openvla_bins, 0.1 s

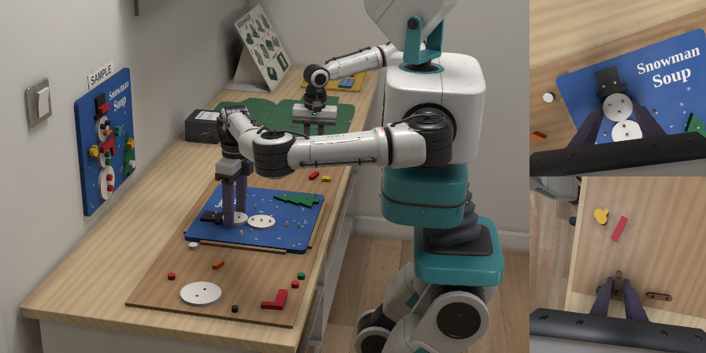R 146 -54 2320, -1 92 40, -99 -7 13, 24. L -75 98 1930, -1 91 40, 38 -37 85, 63. Base. Camera 1701, 1 -92 -40

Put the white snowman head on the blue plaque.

128 128 128 128 128 128 20 128 128 128 128 128 128 153 128 128 128
